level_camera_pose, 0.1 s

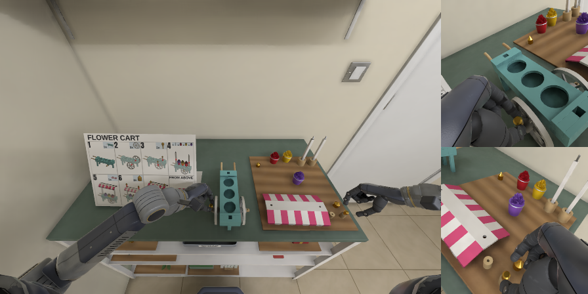R 475 527 270, -35 93 -15, -41 0 91, 17, tips 15 24 124, 15 69 125, 6 44 75, -10 40 66, -22 39 60. L -38 526 277, 40 91 -8, -30 5 -95, 1, tips 15 -36 124, 16 -59 126, 7 -45 63, -10 -43 56, -22 -42 50. Base. Head 0 41. Camera 607, 0 66 75, 100 0 0
R619632318465593485459500591017t500500500i500500500m500500500r500500500l500500500 L491632319540591492470505405001t500500500i500500500m500500500r500500500l500500500 B500500500 E500500

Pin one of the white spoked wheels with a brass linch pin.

Rm499500499 L490632319540591492470505405000t501487496i502513496r500501500
